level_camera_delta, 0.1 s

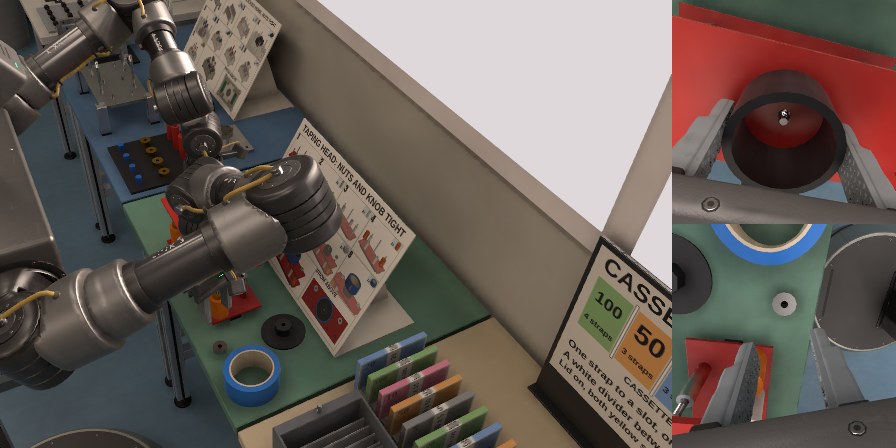R -163 941 811, 0 100 0, -65 0 -76, 39. L -201 901 1007, 0 100 0, 51 0 -86, 73. Camera 1064, 4 66 75, 100 -6 0

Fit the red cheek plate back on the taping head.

R500500500 L499505500500500500490
